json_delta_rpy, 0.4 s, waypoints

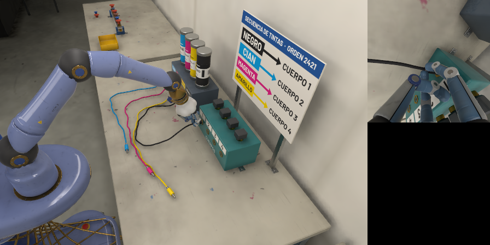R 694 76 929, 40 0 -92, 92 0 40, 17, tips 0 28 99, 9 -5 145, -10 -5 145. Camera 376 -669 1673, 25 69 -68, 94 -33 1

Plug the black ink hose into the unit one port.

{"arm": {"position": {"x": 9.6, "y": -0.1, "z": 0.8}, "rotation": {"roll": 0.0, "pitch": -0.5, "yaw": 0.0}, "grip": 0.02, "thumb": {"thumb_x": 0.0, "thumb_y": -0.1, "thumb_z": 0.1}, "index": {"index_x": -14.2, "index_y": 4.6, "index_z": -4.5}, "middle": {"middle_x": 13.7, "middle_y": 6.4, "middle_z": -4.0}}}
